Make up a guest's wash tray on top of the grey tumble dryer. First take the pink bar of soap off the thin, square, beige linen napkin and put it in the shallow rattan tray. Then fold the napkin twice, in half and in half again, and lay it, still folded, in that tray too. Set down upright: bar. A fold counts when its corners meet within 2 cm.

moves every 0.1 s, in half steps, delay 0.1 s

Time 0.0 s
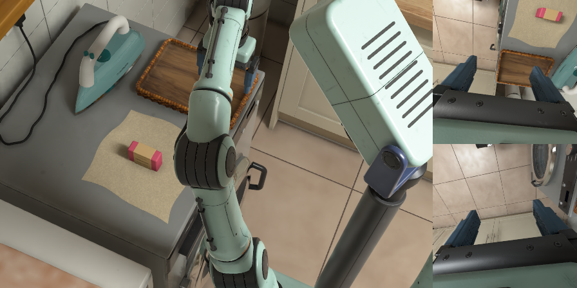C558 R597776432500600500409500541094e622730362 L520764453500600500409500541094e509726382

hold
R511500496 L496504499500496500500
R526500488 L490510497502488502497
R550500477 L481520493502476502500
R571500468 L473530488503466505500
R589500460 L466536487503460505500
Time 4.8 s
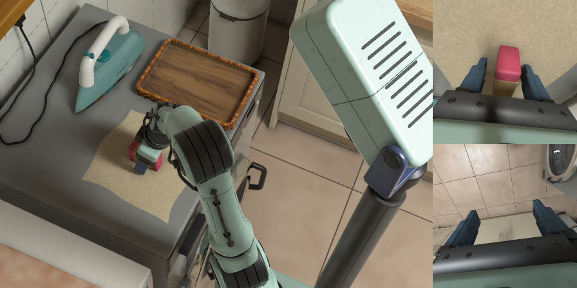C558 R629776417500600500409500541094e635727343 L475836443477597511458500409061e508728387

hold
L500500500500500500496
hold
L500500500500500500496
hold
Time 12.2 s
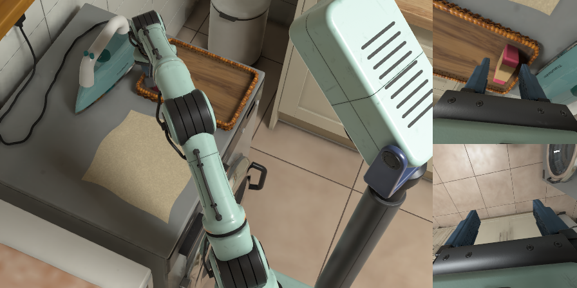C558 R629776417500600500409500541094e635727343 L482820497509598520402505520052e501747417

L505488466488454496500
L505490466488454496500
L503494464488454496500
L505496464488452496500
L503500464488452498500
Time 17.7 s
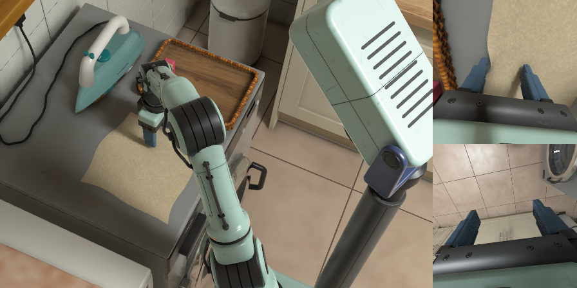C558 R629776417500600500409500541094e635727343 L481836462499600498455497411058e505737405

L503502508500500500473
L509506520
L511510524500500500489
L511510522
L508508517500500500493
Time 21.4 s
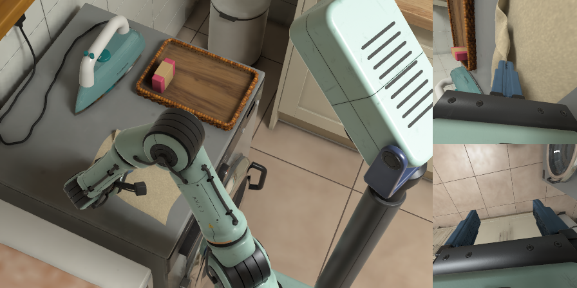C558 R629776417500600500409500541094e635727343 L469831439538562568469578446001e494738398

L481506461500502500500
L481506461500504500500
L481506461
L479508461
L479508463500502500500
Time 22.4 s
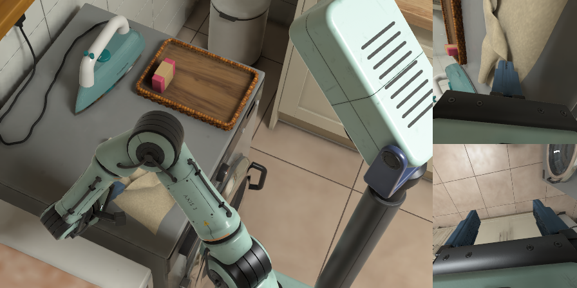C558 R629776417500600500409500541094e635727343 L461834423540562567468578447001e486744401

hold
hold
L500500500500500500519
hold
hold
hold
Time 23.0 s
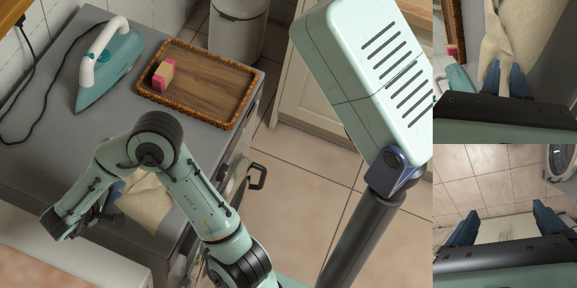C558 R629776417500600500409500541094e635727343 L461834423540562567467578447020e486744401

hold
L494492489
L485478476500500500505
L484460469492500503500
L491450476479498507509
L505450495466496513500
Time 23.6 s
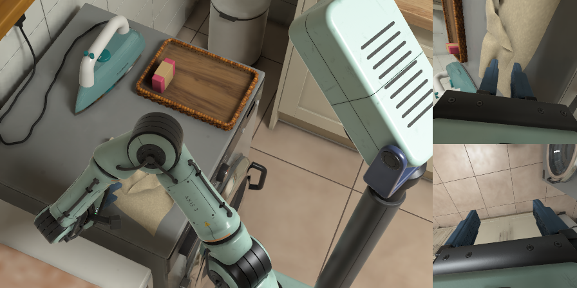C558 R629776417500600500409500541094e635727343 L458829419539566564466575443031e489740397

L519456511459494516506
L525462522457492518500
L527464526457492518506
L525464526457490518500
L523464524459490518500
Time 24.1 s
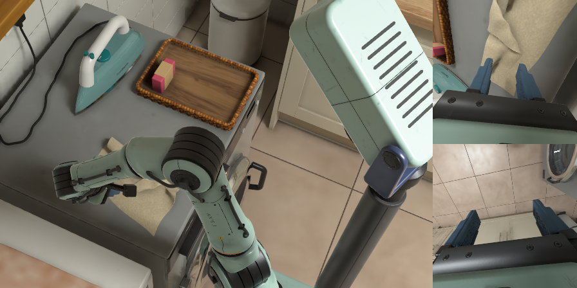C558 R629776417500600500409500541094e635727343 L463820423526587541462549421043e506726379

L519468521467492517500
L514476514476494515500
L507486509485496508500
L503494505493498503503
hold
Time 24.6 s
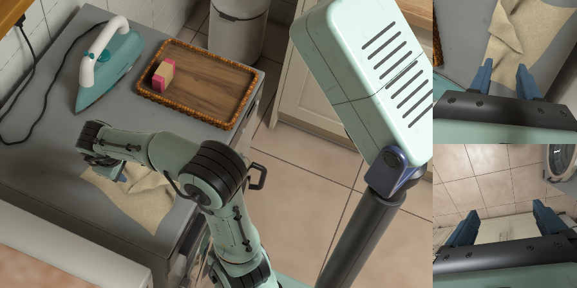C558 R629776417500600500409500541094e635727343 L466815426516595526462530413044e512724374

hold
hold
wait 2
L502502500494494497500
L504504501491488495497
L506508503483478489500
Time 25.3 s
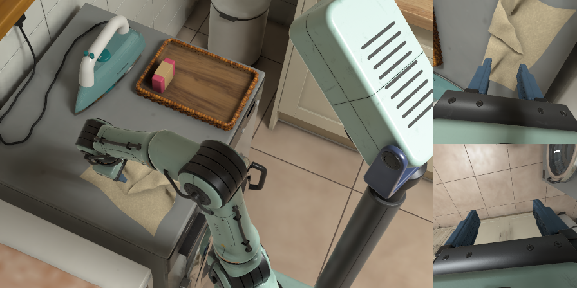C558 R629776417500600500409500541094e635727343 L466815426516595525464529412046e512724374

L507510505479474489500
L509510507474468486500
L511512506474466486500
L511512506471466488500
L511512506471466490500
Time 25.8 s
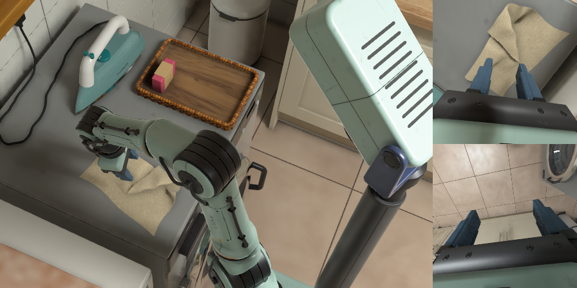C558 R629776417500600500409500541094e635727343 L468817427521597513486516402043e510725379

L509510507471466490497
L511510506471464490500
L511512506471466492500
L511510506469466493500
L511510506468466495500
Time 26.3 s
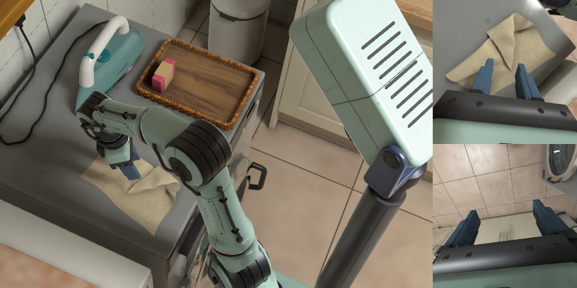C558 R629776417500600500409500541094e635727343 L471820428527596495515491402040e505729387

L509510505468466495500
L511510508468466497500
L511510506468466497497
L511510508468466499500
L511512506468468499500
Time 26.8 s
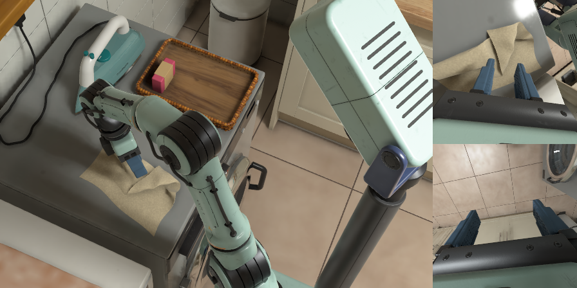C558 R629776417500600500409500541094e635727343 L473822429532593481537470412037e502732393

L511514506467468501500
L511518506467468503500
L511520506469470504500
L510526503471474504500
L508532499479482503500
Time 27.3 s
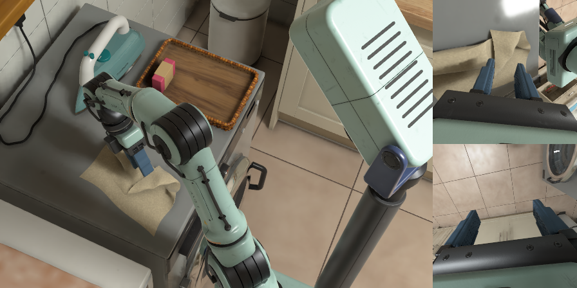C558 R629776417500600500409500541094e635727343 L475825431536587467557451433037e498737401

L508540497486490502500
L507540497
L505538497498498500500
L502524498
L500512498
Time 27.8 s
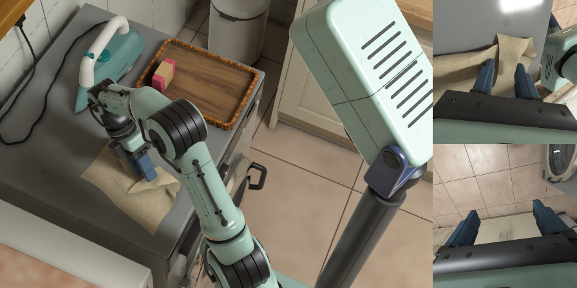C558 R629776417500600500409500541094e635727343 L477834430538585462561447442037e496742406

hold
hold
L500500500
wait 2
L502500498497500495500
L507498495491500491500
L509498493486500486500
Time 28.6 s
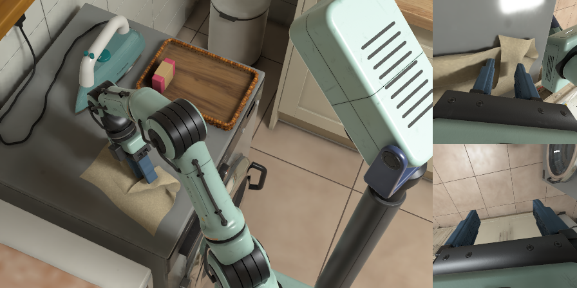C558 R629776417500600500409500541094e635727343 L477834430539584462561446442037e495742407

L509496491484500484500
L510496489486500486500
L512494490490500488500
L512494490493500493500
L512492490497500495497
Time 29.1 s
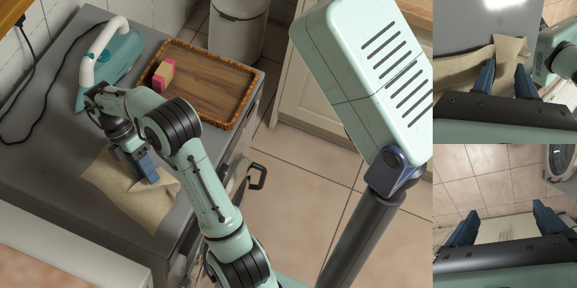C558 R629776417500600500409500541094e635727343 L479833428547575454555434448037e493746410

L509490491
L507490491500500500486
L505494497
L500502500500500500489
L495506505
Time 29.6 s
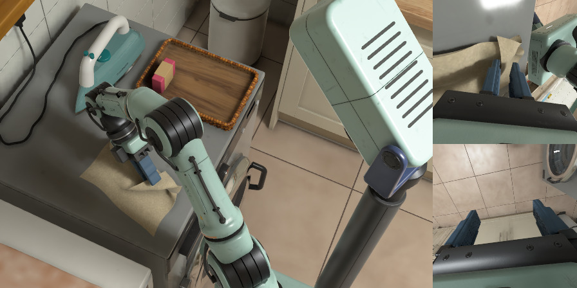C558 R629776417500600500409500541094e635727343 L481832426548574453554433449020e494744409

L493508507500500500495
L491508507
L493508505
L495506503
hold
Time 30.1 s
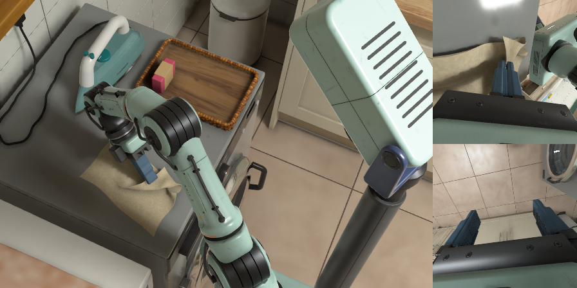C558 R629776417500600500409500541094e635727343 L480833428548574453554433449002e493746411

hold
hold
L500498500506502499500
L501496496515506496500
L501494494525510494500
L501492490533514493500
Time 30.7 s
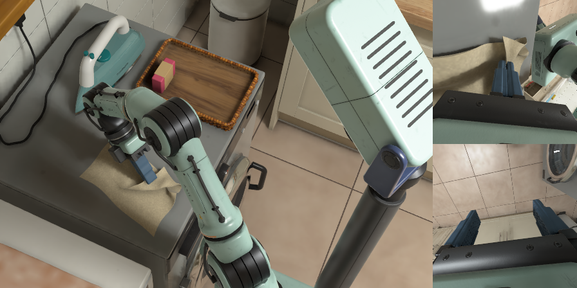C558 R629776417500600500409500541094e635727343 L480833427548577457551436443002e494744409

L501490490540516492500
L504490488542518492500
L502490488543518494500
L502490488543520496500
L500490486543520498500
